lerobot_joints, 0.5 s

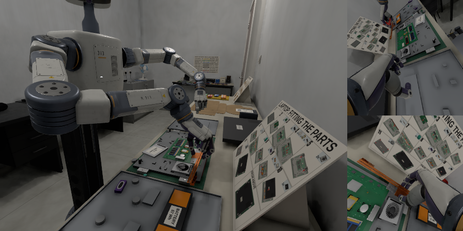R joints 64 37 -78 99 38 -71 65, 604 -126 72, -3 2 -100, 100 1 -3, 24, tips 16 26 124, 23 65 125, 6 65 125, -10 43 56, -22 42 51. L joints 107 67 -132 96 -46 44 107, 495 323 91, 0 0 -100, -27 96 0, 34, tips 15 -13 109, 15 -80 110, 6 -44 75, -10 -40 66, -21 -39 60. Torso joints 712. Base. Camera 693 -665 380, -32 90 -30, 94 34 3
{"right_j1.pos": 64.3, "right_j2.pos": 36.8, "right_j3.pos": -77.9, "right_j4.pos": 98.6, "right_j5.pos": 38.3, "right_j6.pos": -71.3, "right_j7.pos": 65.0, "right_grip.pos": 25, "right_thumb_x.pos": 16.3, "right_thumb_y.pos": 26.1, "right_thumb_z.pos": 124.3, "right_index_x.pos": 23.4, "right_index_y.pos": 65.2, "right_index_z.pos": 125.0, "right_middle_x.pos": 6.0, "right_middle_y.pos": 64.8, "right_middle_z.pos": 125.1, "right_ring_x.pos": -10.3, "right_ring_y.pos": 43.1, "right_ring_z.pos": 55.7, "right_little_x.pos": -21.8, "right_little_y.pos": 41.7, "right_little_z.pos": 51.0, "left_j1.pos": 106.6, "left_j2.pos": 67.1, "left_j3.pos": -131.6, "left_j4.pos": 95.9, "left_j5.pos": -45.7, "left_j6.pos": 44.4, "left_j7.pos": 106.8, "left_grip.pos": 35, "left_thumb_x.pos": 15.2, "left_thumb_y.pos": -13.2, "left_thumb_z.pos": 109.4, "left_index_x.pos": 15.2, "left_index_y.pos": -80.2, "left_index_z.pos": 110.3, "left_middle_x.pos": 5.8, "left_middle_y.pos": -43.7, "left_middle_z.pos": 74.7, "left_ring_x.pos": -10.2, "left_ring_y.pos": -40.0, "left_ring_z.pos": 65.7, "left_little_x.pos": -21.3, "left_little_y.pos": -39.3, "left_little_z.pos": 59.5, "t1.pos": 712.2, "forward.pos": 0.0, "left.pos": 0.0, "turn_left.pos": 0.0}

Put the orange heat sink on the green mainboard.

{"right_j1.pos": 64.7, "right_j2.pos": 24.5, "right_j3.pos": -79.2, "right_j4.pos": 96.0, "right_j5.pos": 36.0, "right_j6.pos": -78.7, "right_j7.pos": 71.3, "right_grip.pos": 10, "right_thumb_x.pos": 18.1, "right_thumb_y.pos": 41.3, "right_thumb_z.pos": 120.2, "right_index_x.pos": 23.1, "right_index_y.pos": 59.9, "right_index_z.pos": 123.7, "right_middle_x.pos": 5.7, "right_middle_y.pos": 58.1, "right_middle_z.pos": 122.9, "right_ring_x.pos": -10.5, "right_ring_y.pos": 43.4, "right_ring_z.pos": 55.5, "right_little_x.pos": -21.2, "right_little_y.pos": 41.1, "right_little_z.pos": 51.7, "left_j1.pos": 106.4, "left_j2.pos": 67.1, "left_j3.pos": -131.6, "left_j4.pos": 95.9, "left_j5.pos": -45.7, "left_j6.pos": 44.3, "left_j7.pos": 106.6, "left_grip.pos": 35, "left_thumb_x.pos": 15.0, "left_thumb_y.pos": -13.3, "left_thumb_z.pos": 109.0, "left_index_x.pos": 15.2, "left_index_y.pos": -79.9, "left_index_z.pos": 109.7, "left_middle_x.pos": 5.7, "left_middle_y.pos": -43.8, "left_middle_z.pos": 74.7, "left_ring_x.pos": -10.3, "left_ring_y.pos": -39.9, "left_ring_z.pos": 65.7, "left_little_x.pos": -21.4, "left_little_y.pos": -39.1, "left_little_z.pos": 60.1, "t1.pos": 713.2, "forward.pos": 0.0, "left.pos": 0.0, "turn_left.pos": 0.0}
